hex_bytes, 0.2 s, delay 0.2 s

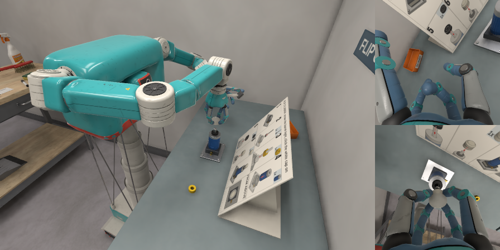R 110 443 652, 1 100 0, -65 1 -76, 27, tips 0 -21 123, 23 0 123, 0 19 122, -18 0 122. L 204 473 829, 59 64 -50, -63 -2 -77, 36, tips 0 25 124, 98 0 106, 0 -25 123, 17 0 79. Base. Camera 1481, 0 58 81, 100 0 0

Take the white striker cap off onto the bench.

7A199F8728018088F5E778008008008008008008008008008008008008259E282471C7FB8C1B63800800800800800800800800800800800800800800800
